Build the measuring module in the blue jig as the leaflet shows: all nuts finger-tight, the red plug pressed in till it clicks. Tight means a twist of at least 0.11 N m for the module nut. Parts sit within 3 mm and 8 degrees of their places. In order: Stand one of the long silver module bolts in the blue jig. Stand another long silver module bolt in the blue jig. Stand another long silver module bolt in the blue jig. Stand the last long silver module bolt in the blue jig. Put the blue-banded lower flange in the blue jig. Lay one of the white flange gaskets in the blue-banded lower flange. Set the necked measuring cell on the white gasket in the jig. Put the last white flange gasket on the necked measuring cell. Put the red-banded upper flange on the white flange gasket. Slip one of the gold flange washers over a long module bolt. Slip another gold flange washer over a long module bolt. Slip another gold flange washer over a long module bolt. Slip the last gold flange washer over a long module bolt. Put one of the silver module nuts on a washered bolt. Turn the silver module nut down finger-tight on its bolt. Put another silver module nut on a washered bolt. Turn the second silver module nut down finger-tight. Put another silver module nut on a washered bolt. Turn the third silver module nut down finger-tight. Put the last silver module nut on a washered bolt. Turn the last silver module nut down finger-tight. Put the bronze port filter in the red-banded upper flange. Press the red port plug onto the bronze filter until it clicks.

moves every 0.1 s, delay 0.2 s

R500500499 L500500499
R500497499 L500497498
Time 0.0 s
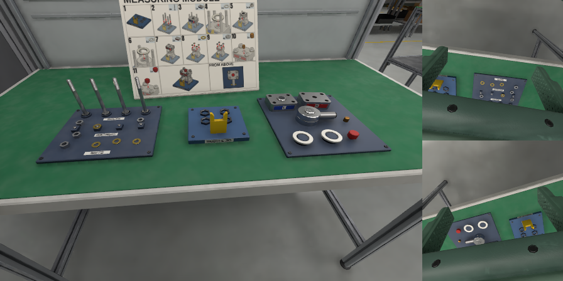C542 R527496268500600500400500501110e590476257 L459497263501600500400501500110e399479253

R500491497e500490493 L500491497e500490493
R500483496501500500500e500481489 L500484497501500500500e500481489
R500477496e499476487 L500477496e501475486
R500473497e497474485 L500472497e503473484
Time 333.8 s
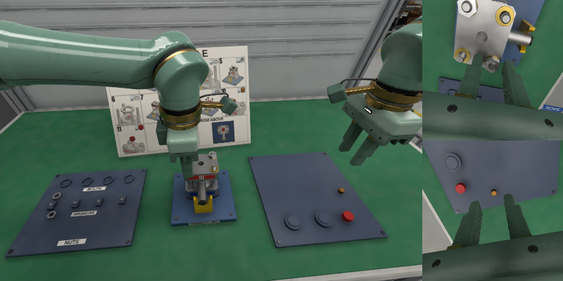C542 R574575322500600500492500600030e624523269 L488582318500600501515501401026e419517299

L499500499501470500500
L499500499500469500500
L500500499500469500500
L500499499500469500500
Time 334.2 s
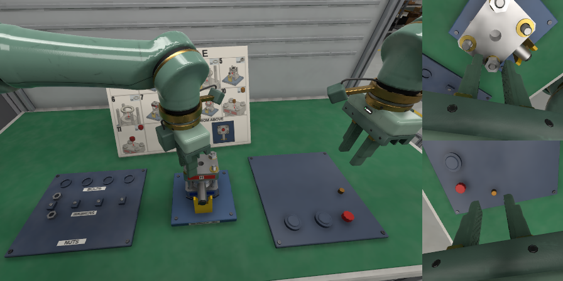C542 R574575322500600500492500600030e624523269 L488582318500600501558501418026e419518299

L500499499500469500500
L499500500500469500500
L500500500500476500500
L500499500500488500500
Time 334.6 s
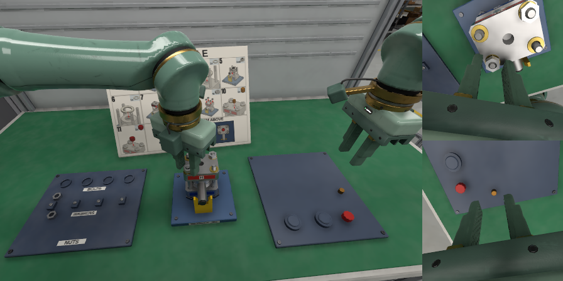C542 R574575322500600500492500600030e624523269 L488582318499600501588501453026e418520299

hold
L500500499
hold
hold
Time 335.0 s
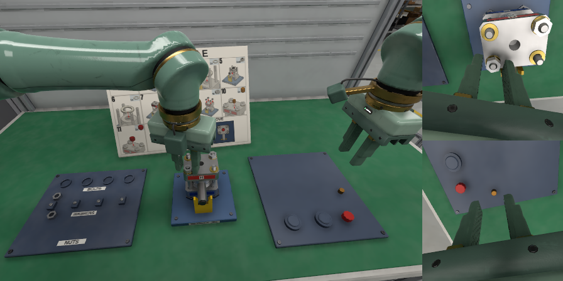C542 R574575322500600500492500600030e624523269 L488582318499600500597501474026e418521299

L501499499
hold
hold
hold
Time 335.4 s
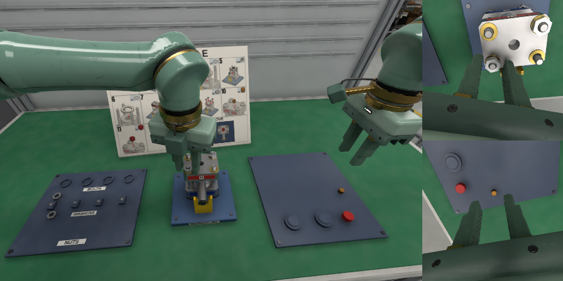C542 R574575322500600500492500600030e624523269 L489582318499600500596501474026e418521299

L499500500500500500495
hold
L500499499500500500495
L500499499
L500499499500500500495
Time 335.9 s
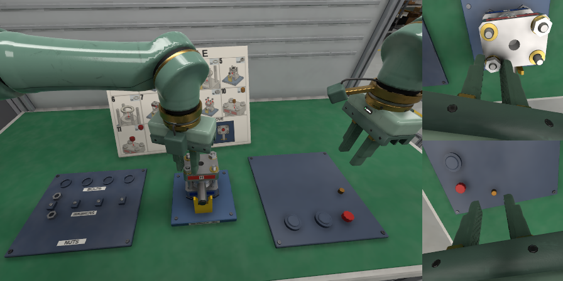C542 R574575322500600500492500600030e624523269 L488582318499600500596501474016e418521299

hold
L500499499500500500495
L500499499500500500504
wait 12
L500499500500509500500
L500499500500525500500
L500499499500536500500
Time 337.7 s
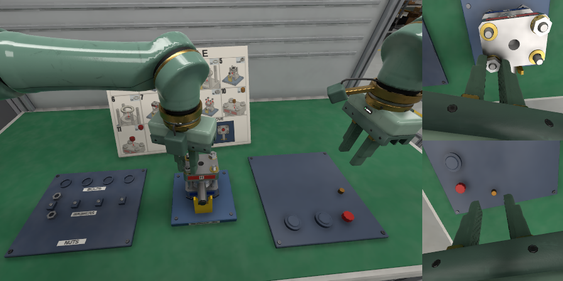C542 R574575322500600500492500600030e624523269 L488582318499600500596501474016e418521299

L500499499501540500500
L500499499500540499500
L500499499500540499500
L500499499500540500500
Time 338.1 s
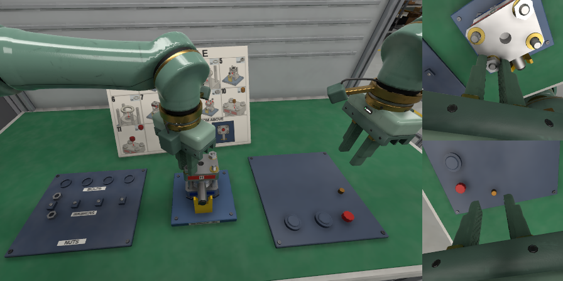C542 R574575322500600500492500600030e624523269 L488582318499600501574502433016e419519299

L500499500500540500500
L500499500500540500500
L499499500500540500500
L500499499500540500500
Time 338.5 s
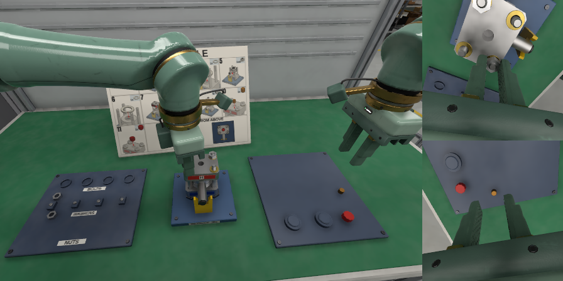C542 R574575322500600500492500600030e624523269 L488582318500600501523501403016e419517299

L500499499500539500500
L500499499500540500500
L500499500500540500500
L500499500500540500500
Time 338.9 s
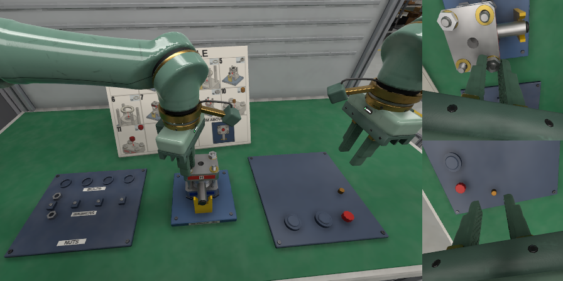C542 R574575322500600500492500600030e624523269 L488582318501600501465501406016e419515298

L500499499500540500500
L500499499500540500500
L500499500500540500500
L500499500500540500500
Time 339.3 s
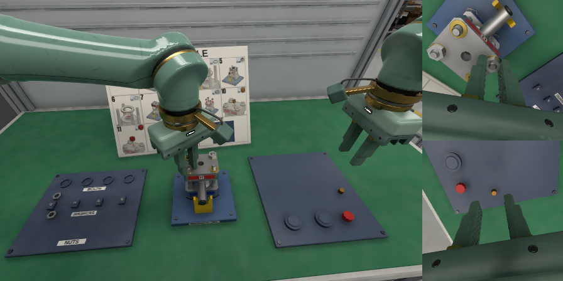C542 R574575322500600500492500600030e624523269 L488582318501600500418501443016e419514298

L500499499500540500500
L500499499500540500500
L500499499500531500500
L500499500500515500500
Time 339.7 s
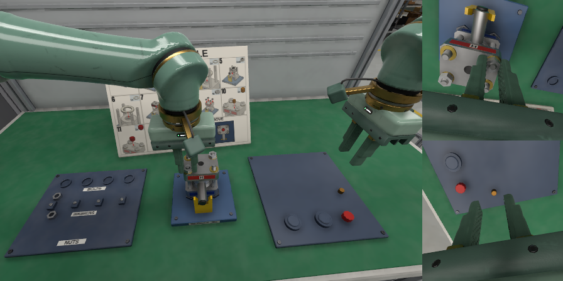C542 R574575322500600500492500600030e624523269 L488582318501600500400501499016e420513297

hold
hold
hold
L500500499500500500515
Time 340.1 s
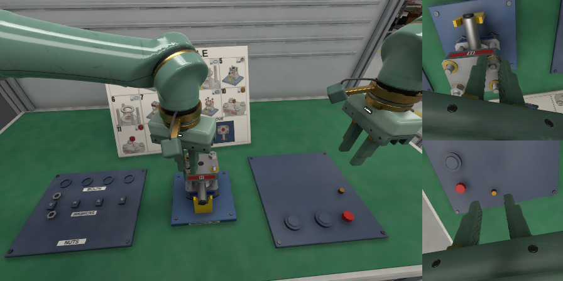C542 R574575322500600500492500600030e624523269 L488582319501600499404501527016e420512297

L500500499500500500510
hold
L500499500
hold
hold
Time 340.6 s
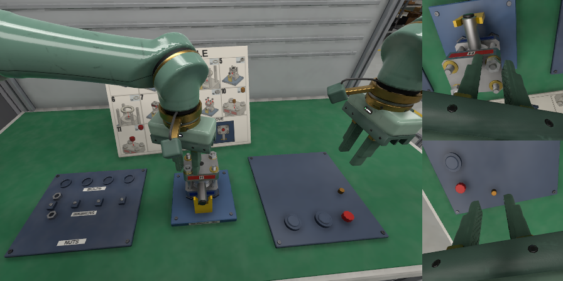C542 R574575322500600500492500600030e624523269 L488582319501600499404501527026e420512297

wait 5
L500500499500493500500
L500500499500481500500
L499499499500472500500
L499499499500469500500
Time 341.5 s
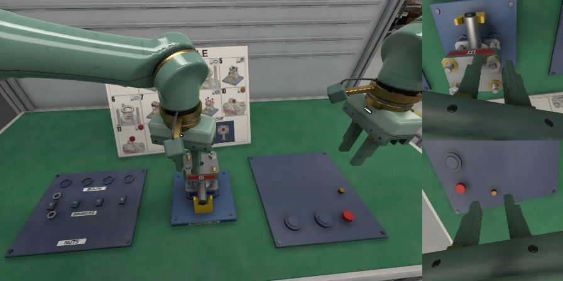C542 R574575322500600500492500600030e624523269 L488582318501600499402501519026e420512297

L500500499500469500500
L501500499500469500500
L500499500500469500500
L500499500500469500500
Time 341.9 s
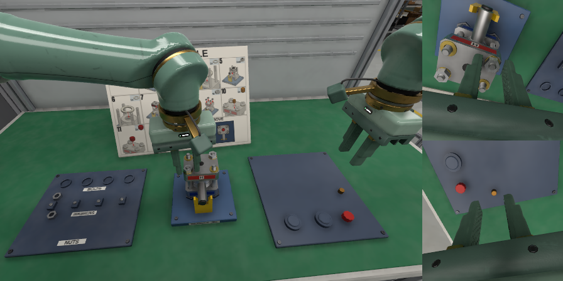C542 R574575322500600500492500600030e624523269 L488582318501600500403501474026e420513298

L500500500500469500500
L500500499500470500500
L500499499501469500500
L500499499501469500500
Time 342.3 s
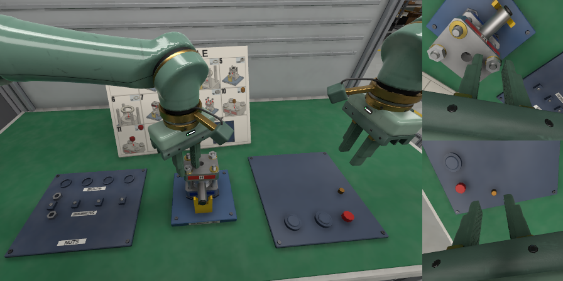C542 R574575322500600500492500600030e624523269 L488582318501600500426501433026e420514298

L499500499500469500500
L499500500500469500500
L500499500500469500500
L500499499500469500500
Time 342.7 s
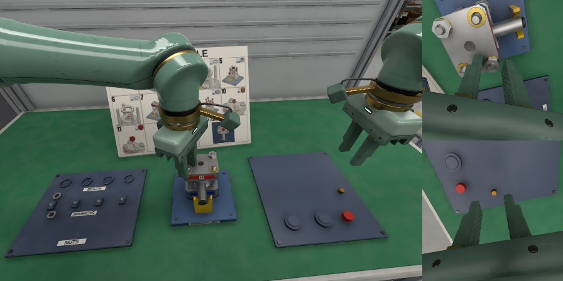C542 R574575322500600500492500600030e624523269 L488582318501600501463501407026e419515298

L500500499500469500500
L500500500500469500500
L500499500500470500500
L500499499500470500500
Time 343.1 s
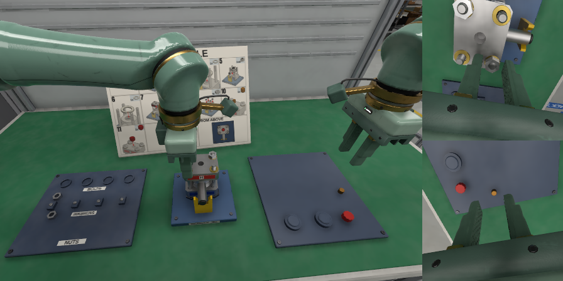C542 R574575322500600500492500600030e624523269 L488582318500600501509501400026e419517298

L499500499501469500500
L500500499501469500500
L500500499500469500500
L500499500500469500500
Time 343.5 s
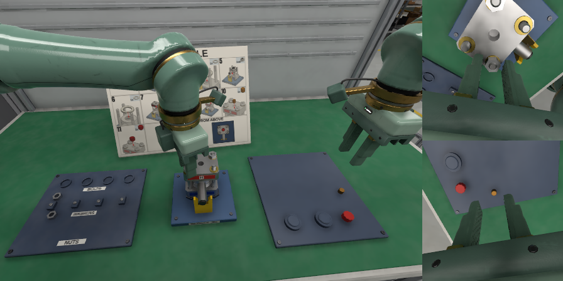C542 R574575322500600500492500600030e624523269 L488582318500600501553501415026e419518299

L500499500500469500500
L500499499500469500500
L500500499500469500500
L500500499500476500500
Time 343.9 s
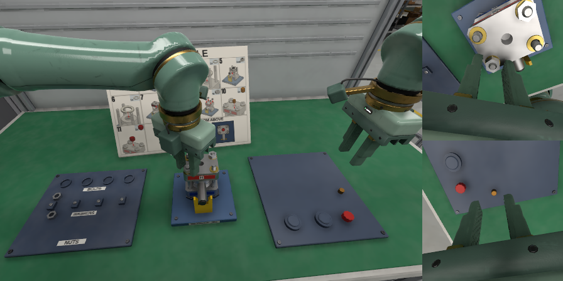C542 R574575322500600500492500600030e624523269 L488582318499600501585501448026e418519299

hold
L500499500500497500500
hold
hold
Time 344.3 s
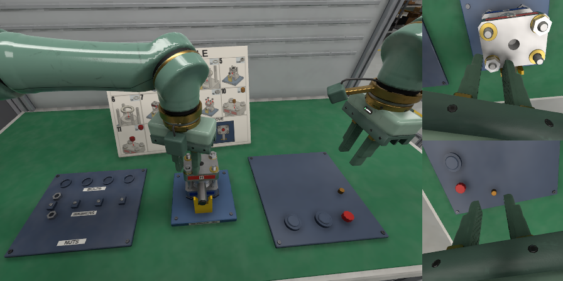C542 R574575322500600500492500600030e624523269 L488582318499600501596501473026e418521299

L500500499
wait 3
L500499499500501500495
hold
L500499500500500500495
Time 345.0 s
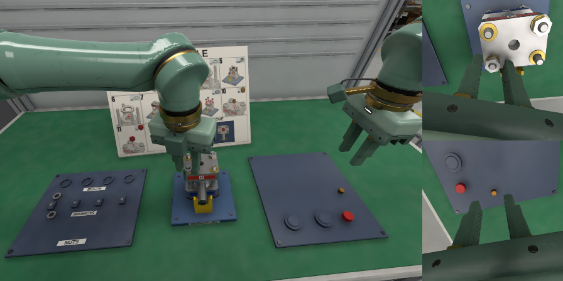C542 R574575322500600500492500600030e624523269 L488582318499600501596501473026e418521299

L500500500
L500500499500500500495
hold
hold
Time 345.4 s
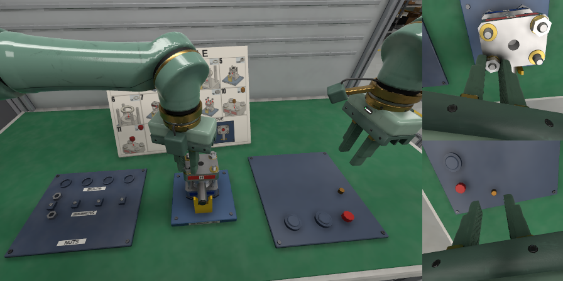C542 R574575322500600500492500600030e624523269 L488582318499600501596501473016e418521300

hold
L500500499500500500495
hold
L500500500500500500504
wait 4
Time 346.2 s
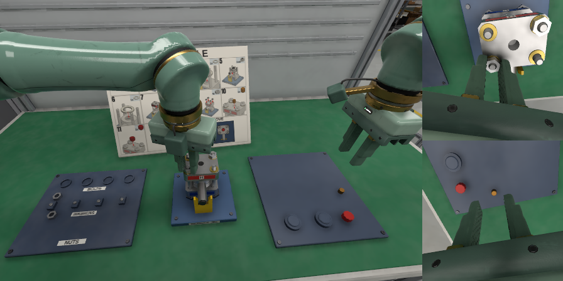C542 R574575322500600500492500600030e624523269 L489582318499600501596501473016e418521300

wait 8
L500499499500509500500
L500500499500525500500
L500500499500536500500
L500500499500539500500
L500499499500540500500
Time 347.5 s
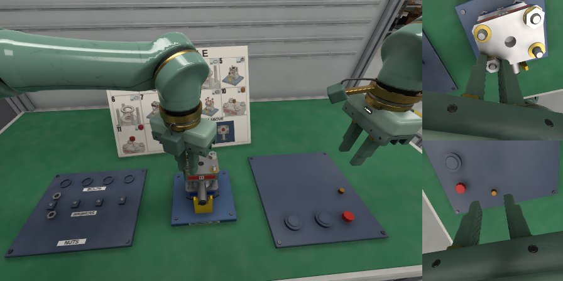C542 R574575322500600500492500600030e624523269 L488582318499600501587501450016e419520299

L500499499500540500500
L500499499500540500500
L500499499500540499500
L500499499500540499500
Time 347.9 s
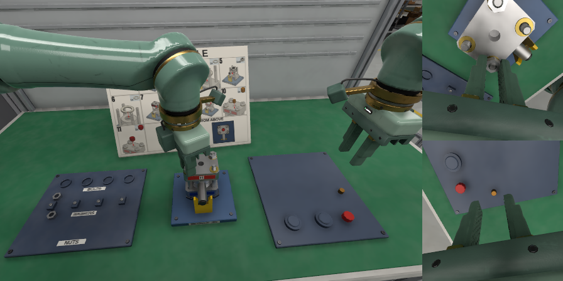C542 R574575322500600500492500600030e624523269 L488582317500600501544501410016e419518299

L500499499500540500500
L500499499500540500500
L500499500500539500500
L499499499500539500500
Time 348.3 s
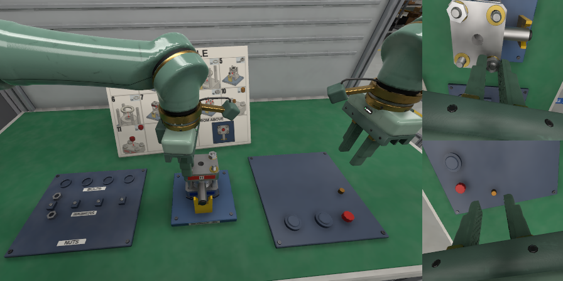C542 R574575322500600500492500600030e624523269 L488582318501600501485501401016e419516298

L499499499500540500500
L499499499500540500500
L500499500500540500500
L500499500500540500500
